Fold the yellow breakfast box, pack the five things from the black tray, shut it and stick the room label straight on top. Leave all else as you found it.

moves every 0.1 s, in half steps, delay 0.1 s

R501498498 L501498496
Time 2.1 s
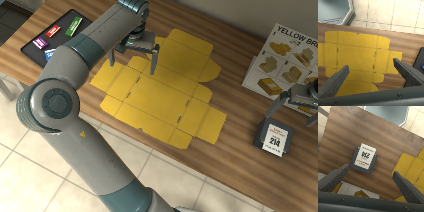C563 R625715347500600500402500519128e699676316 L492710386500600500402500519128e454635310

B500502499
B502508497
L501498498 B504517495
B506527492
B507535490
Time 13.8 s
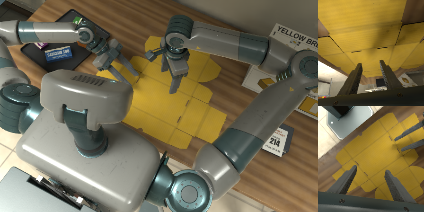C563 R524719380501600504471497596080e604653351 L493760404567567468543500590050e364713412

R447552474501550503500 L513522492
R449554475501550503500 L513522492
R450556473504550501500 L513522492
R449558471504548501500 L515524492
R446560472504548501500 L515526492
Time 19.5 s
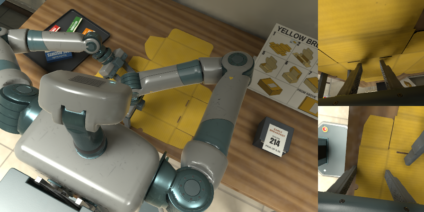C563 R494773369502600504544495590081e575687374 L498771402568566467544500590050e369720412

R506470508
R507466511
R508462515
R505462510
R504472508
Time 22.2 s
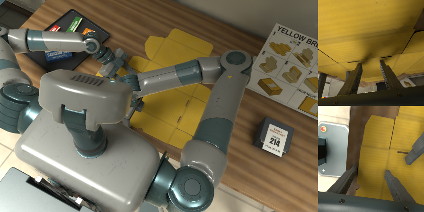C563 R494773368503600506544494590080e574688375 L498771402568566467544500590050e369720412

hold
hold
R503502503
R503502505
R504502508
R506502508
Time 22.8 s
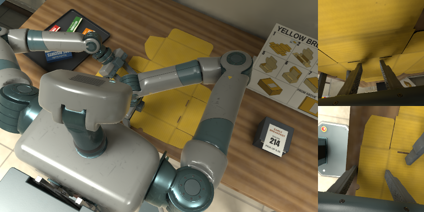C563 R494773368503600505544494590081e574688374 L498771402568566467544500590050e369720412

hold
hold
hold
R503502503
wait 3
R504500506
hold
R503498505
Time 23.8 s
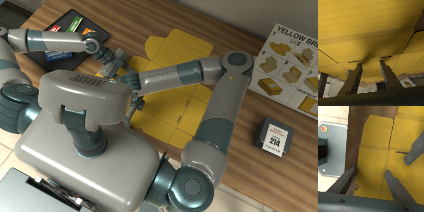C563 R495773369503600504544495590082e575688374 L498771402568566467544500590050e369720412

R503496505
R503494505
R503492505
R503490505
hold
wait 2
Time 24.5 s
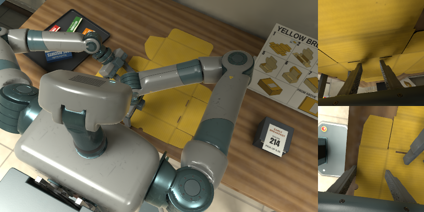C563 R495772369503600505544495590082e575687374 L498771402568566467544500590050e369720412

hold
R503494503
R503490503
R504484506
R504480506e502480501
R506476508
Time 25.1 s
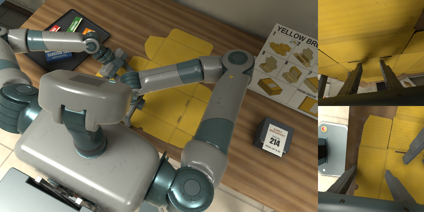C563 R495771369503600505544494590081e575686374 L498771402568566467544500590050e369720412

R506472508
R505470510
R505470510
R505470510
R505470510
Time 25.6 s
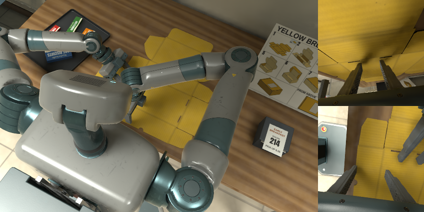C563 R496766371503600506544494590080e576681374 L498771402568566467544500590050e369720412

R504478508
hold
hold
hold
R503498499
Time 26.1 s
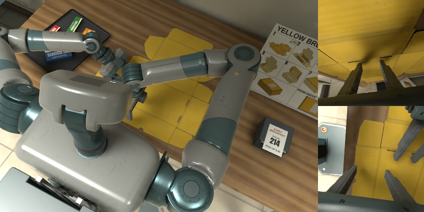C563 R496762373503600506544494590080e577679374 L498771402568566467544500590050e369720412

hold
R501498498500500500530
R497496495504500499500 L497510495
R495492490507500498500 L498508493
R494488487509500497500 L497506491
R492486485510500495500 L498506487
R490486484510500495500 L495506484
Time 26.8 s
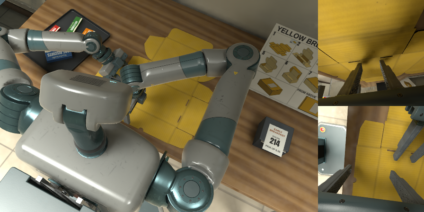C563 R495761371504600509544490589110e574678375 L498771401567566467544500590050e368720412

R488486484510500495500 L492508479
R488488484510500495500 L489508475
R487488483510500495500 L488508471
R487488483510500495500 L485508470
R487488483510500495500 L483508467
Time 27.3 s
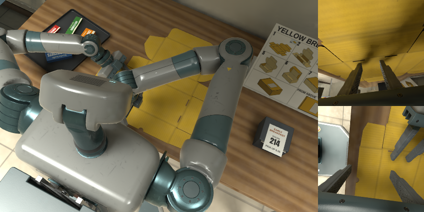C563 R493759369508598516543483588110e567675378 L496771397567566467544500590050e367720410

R487488481510500495500e456482513 L483508467
R485492481510498495500 L485508470
R488502479509500497500 L486508470
R488510477 L489508475
R490518478503500499500 L492508480
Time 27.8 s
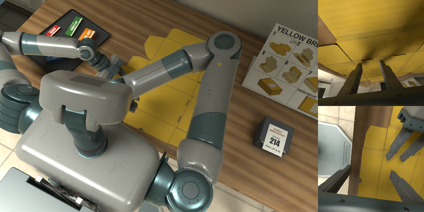C563 R490758366511597522543475587110e559674380 L494771392567566467544500590050e364720409

R492520479
R492522480 L497512491
R492522480 L497514495
R492516485 L497516495
R495510490
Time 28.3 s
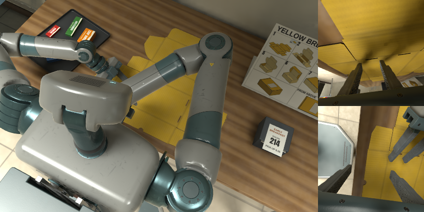C563 R488762362511597523542475587110e555678381 L493771390568566467544500590050e363720408

L499516497
hold
hold
hold
R506502508497500501500 L501504498e504494506
R511504518492500504500 L500494500
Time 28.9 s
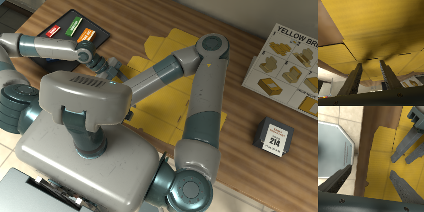C563 R488763361511597522542475587110e554678381 L493771390568566467544500590050e363720408

R515506526488500505500 L503486505
R514506528487500506500 L507478511
R515504526487500508500 L513476517
R515504524487500508500 L518482523
R515504524487500508500 L520492528
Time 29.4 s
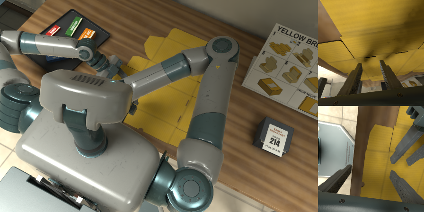C563 R490764366508598516543482589110e563679379 L494769392567567467544500590050e364718410

R515508524485498508500 L524496531
R515512526485498508500 L521498532
R515518526487500506500 L521500532500498500500
R512526523490500505500 L517508526
R508532515 L514518521
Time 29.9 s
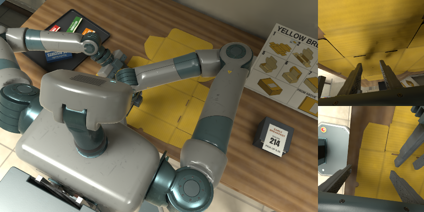C563 R493766372503600505543494590110e574682375 L498768399567567468544500590050e369719412

R504538508 L509528511
R503538503 L504532506
R500528500 L502524501
R500516500 L500518500
hold
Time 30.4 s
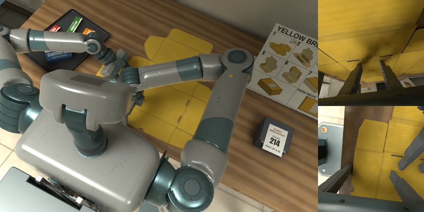C563 R494773373502600503543496590110e574686374 L499771401568566468543500590050e370720412

hold
hold
hold
R503504503e497494501
R504502506
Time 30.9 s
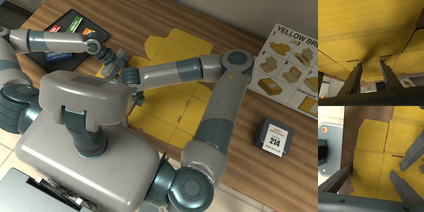C563 R494773373502600502543497590110e575687374 L500771401568566467543500590050e370721412

R508502509
R510502514
R510500514
R509498511
R508494509
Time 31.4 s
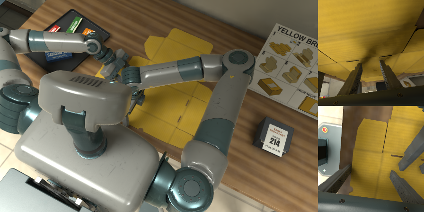C563 R494773374501600502543498590112e575686374 L500771401568565468543500590050e370721412

R506492508
hold
hold
hold
hold
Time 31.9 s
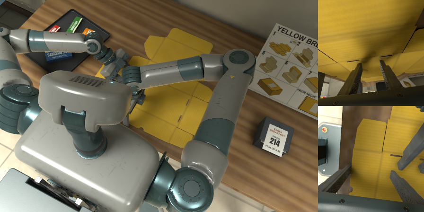C563 R494773374501600502543497590112e576685374 L500771401568566468543500590050e370721412

R504494506
R504492506
R504490506
R504490506
hold
R504494506
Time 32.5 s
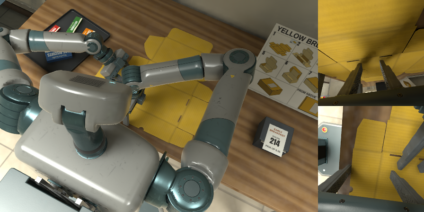C563 R494771374502600502543497590112e576684374 L500771401568566468543500590050e370721412

hold
hold
R504494506
R504492506
R504490506
R506490506
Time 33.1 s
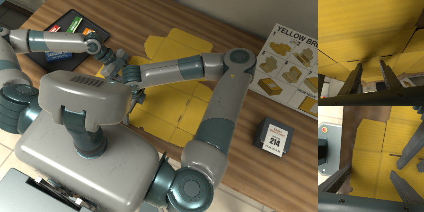C563 R495771374502600502543497590112e576684374 L500771401568566468543500590050e370721412

hold
hold
hold
hold
R503494505
R503492505
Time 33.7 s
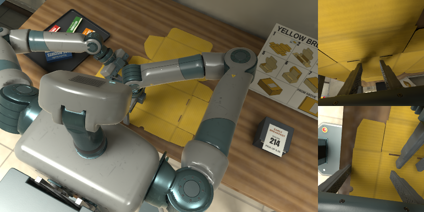C563 R495770374502600503543497590112e576683374 L500771401568566468543500590050e370721412

R503490505
R502492501
R500492500
hold
hold
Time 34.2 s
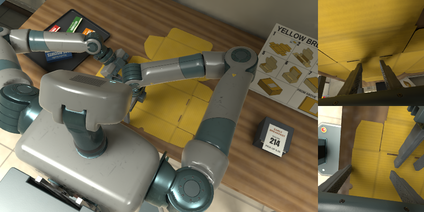C563 R495769375502600503543496590110e576682374 L500771401568565468543500590050e370721412

hold
hold
R513482492 L490494499
R526464485 L482470503
R536448480 L477446507
R539440477 L478426510
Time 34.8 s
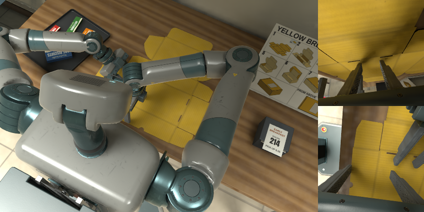C563 R496767375502600504543496590110e577681373 L498770402567566468543500590050e369720412

R539438477 L476422509
R538442479 L475428507
R528458484 L482448505
L489468501
hold
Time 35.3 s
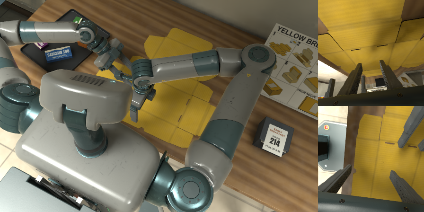C563 R504755371502600504543496590110e585672369 L494757404567567468543500590050e364712412

R503496497
L501498498
hold
hold
B493500500
B482500500
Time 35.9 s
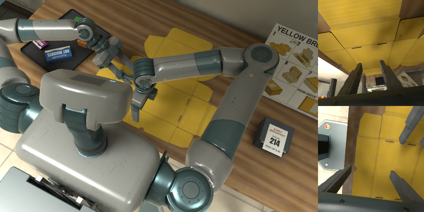C563 R504755371502600503543496590110e586672369 L493756404567567468543500590050e364712412

B468500500
B456500500
B446500501
B440500501
B436500501
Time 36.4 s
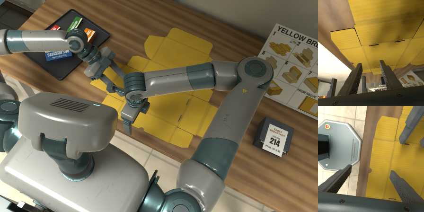C563 R495755352502600504543496590110e575671347 L484755385567567468543500590050e353711390

B435500500
B437500500
B441500500
B449500501
B459500501
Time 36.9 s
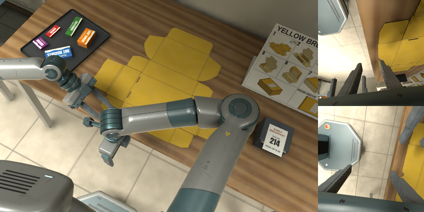C563 R481755322502600504543496590110e561672318 L470755355567567468543500590050e340712362

B471500500
B484500500
hold
hold
hold
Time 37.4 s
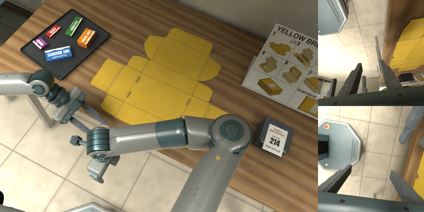C563 R476755313502600504543496590110e558672311 L465756346567567468543500590050e337712354

hold
hold
hold
hold
hold
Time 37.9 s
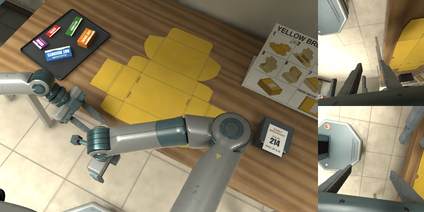C563 R476755313502600504543496590110e558672311 L465756346567567468543500590050e336712354

R532498519500488500460 L503496524498488508460
R564498537500474500460 L502494551495478515460
R593498556500464500460 L506494571491468522464
R606498562498458499460 L510496579489464526500
R607500564498458499460 L509498581489462526500
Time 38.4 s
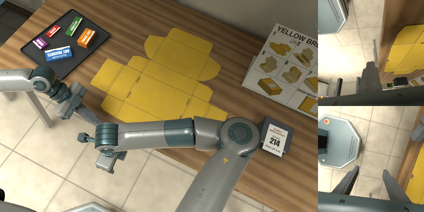C563 R485755319502600503531496595044e568671304 L466755354565571473533506594000e339710357

R605500564498456499469 L505496582491460527500
R605496566500456500500e563492441 L503496583491460527500
R607492564500456500500 L502492585491460527500
R609488567500456500500 L504492583491460527500
R609488567500456500500 L506490584491460527500e554474534
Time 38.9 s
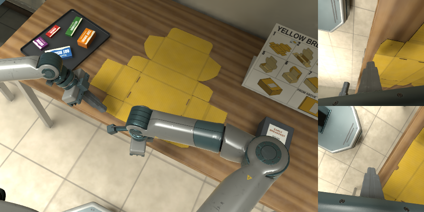C563 R505754332501600502503498600000e581670293 L467755370557580484506516599000e346707362

R609492565500456500500 L508490587491460527500
R611496566501456498500 L506490586491462527500
R611496567501456498500 L504492585491462527500
R609496571501456498500 L501494582491462527500
R611492574501456498500 L501494582489460526500
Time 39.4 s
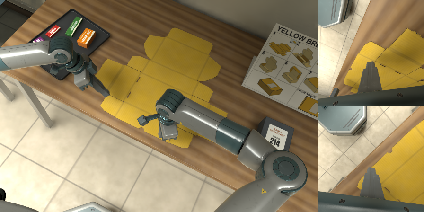C563 R526753345500600502474498596000e587671285 L468754387546589491477521595000e357702368

R611490574499456497500 L501494582489460526500
R609490571499456497500 L503492583491460527500
R610494569500456500500e496504507 L503492581491462527500
R611498567500456500500 L503494581491462527500
R612500568501456498500 L505496582491460527500
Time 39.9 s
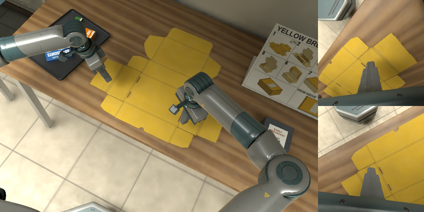C563 R547752360500600500447499585000e588672285 L468753403531595495450521584000e371697373

R612504570501456498500 L504498583493460527500
R609508571501456498500 L506500586493460527500
R606516570501456498500 L505508588494460525500
R600528566501458498500 L505518588496460526500
R597544565501460498500 L506540590501460523500e620488507
